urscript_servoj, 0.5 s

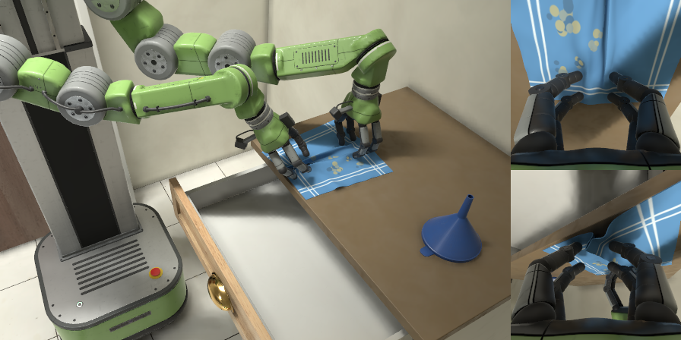R joints -61 57 -1 46 158 79 67, 450 460 851, 28 50 -82, -87 49 0, 38, tips 18 -27 146, 18 27 147, -18 27 147, -18 -26 147. L joints 49 31 50 25 131 133 82, 447 625 840, 0 0 -100, -100 -1 0, 38, tips 18 26 147, 18 -27 146, -18 -27 146, -18 27 146. Torso joints 596. Camera 1093 -3 1544, -65 35 -67, 47 88 0
servoj([-1.0570, 1.0012, -0.0175, 0.7993, 2.7557, 1.3780, 1.1763]) # right
rq_move(179) # right
set_thumb([0.018, -0.027, 0.146]) # right
set_index([0.018, 0.027, 0.147]) # right
set_middle([-0.018, 0.027, 0.147]) # right
set_ring([-0.018, -0.026, 0.147]) # right
servoj([0.8606, 0.5348, 0.8738, 0.4350, 2.2805, 2.3294, 1.4347]) # left
rq_move(178) # left
set_thumb([0.018, 0.026, 0.147]) # left
set_index([0.018, -0.027, 0.146]) # left
set_middle([-0.018, -0.027, 0.146]) # left
set_ring([-0.018, 0.027, 0.146]) # left
set_torso([0.596])

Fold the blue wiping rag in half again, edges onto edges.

servoj([-1.0568, 1.0046, -0.0191, 0.7951, 2.7563, 1.3758, 1.1770]) # right
rq_move(211) # right
set_thumb([0.018, -0.019, 0.146]) # right
set_index([0.018, 0.018, 0.147]) # right
set_middle([-0.018, 0.017, 0.147]) # right
set_ring([-0.018, -0.017, 0.147]) # right
servoj([0.8609, 0.5350, 0.8661, 0.4354, 2.2851, 2.3246, 1.4380]) # left
rq_move(212) # left
set_thumb([0.018, 0.017, 0.146]) # left
set_index([0.018, -0.019, 0.146]) # left
set_middle([-0.018, -0.020, 0.146]) # left
set_ring([-0.018, 0.019, 0.146]) # left
